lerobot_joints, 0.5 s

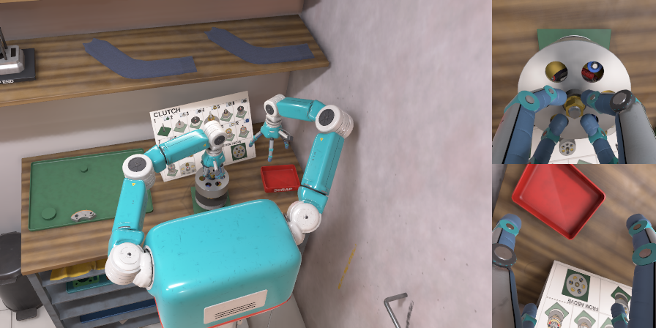R joints 126 63 -140 91 132 -60 -49, 497 -357 192, 0 1 -100, 31 95 1, 126, tips 0 -73 123, 72 0 123, 0 72 123, -72 0 123. L joints 99 6 -68 66 -89 95 -155, 427 -101 183, 0 0 -100, -58 81 0, 25, tips 0 19 123, 19 0 123, 0 -19 123, -19 0 123. Torso joints 416. Base. Camera -641 273 1555, 59 -28 -75, -34 -94 9
{"right_j1.pos": 126.3, "right_j2.pos": 63.4, "right_j3.pos": -139.7, "right_j4.pos": 91.3, "right_j5.pos": 131.9, "right_j6.pos": -60.1, "right_j7.pos": -48.7, "right_grip.pos": 100, "right_thumb_x.pos": 0.0, "right_thumb_y.pos": -72.6, "right_thumb_z.pos": 123.2, "right_index_x.pos": 72.4, "right_index_y.pos": 0.0, "right_index_z.pos": 123.3, "right_middle_x.pos": 0.0, "right_middle_y.pos": 72.4, "right_middle_z.pos": 123.3, "right_ring_x.pos": -72.4, "right_ring_y.pos": 0.0, "right_ring_z.pos": 123.3, "left_j1.pos": 98.6, "left_j2.pos": 5.7, "left_j3.pos": -67.7, "left_j4.pos": 65.6, "left_j5.pos": -89.1, "left_j6.pos": 95.2, "left_j7.pos": -155.1, "left_grip.pos": 20, "left_thumb_x.pos": 0.0, "left_thumb_y.pos": 19.0, "left_thumb_z.pos": 123.1, "left_index_x.pos": 19.4, "left_index_y.pos": 0.0, "left_index_z.pos": 123.1, "left_middle_x.pos": 0.0, "left_middle_y.pos": -19.4, "left_middle_z.pos": 123.1, "left_ring_x.pos": -19.4, "left_ring_y.pos": 0.0, "left_ring_z.pos": 123.1, "t1.pos": 415.7, "forward.pos": 0.0, "left.pos": 0.0, "turn_left.pos": 0.0}

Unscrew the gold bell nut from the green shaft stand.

{"right_j1.pos": 126.3, "right_j2.pos": 63.3, "right_j3.pos": -139.7, "right_j4.pos": 91.3, "right_j5.pos": 131.9, "right_j6.pos": -60.1, "right_j7.pos": -48.8, "right_grip.pos": 100, "right_thumb_x.pos": 0.0, "right_thumb_y.pos": -72.5, "right_thumb_z.pos": 123.2, "right_index_x.pos": 72.3, "right_index_y.pos": 0.0, "right_index_z.pos": 123.3, "right_middle_x.pos": 0.0, "right_middle_y.pos": 72.3, "right_middle_z.pos": 123.3, "right_ring_x.pos": -72.3, "right_ring_y.pos": 0.0, "right_ring_z.pos": 123.3, "left_j1.pos": 98.6, "left_j2.pos": 5.7, "left_j3.pos": -67.7, "left_j4.pos": 65.5, "left_j5.pos": -89.0, "left_j6.pos": 95.2, "left_j7.pos": -155.2, "left_grip.pos": 10, "left_thumb_x.pos": 0.0, "left_thumb_y.pos": 14.8, "left_thumb_z.pos": 123.3, "left_index_x.pos": 12.0, "left_index_y.pos": 0.0, "left_index_z.pos": 123.2, "left_middle_x.pos": 0.0, "left_middle_y.pos": -10.6, "left_middle_z.pos": 123.3, "left_ring_x.pos": -12.0, "left_ring_y.pos": 0.0, "left_ring_z.pos": 123.2, "t1.pos": 415.7, "forward.pos": 0.1, "left.pos": 0.0, "turn_left.pos": 0.0}
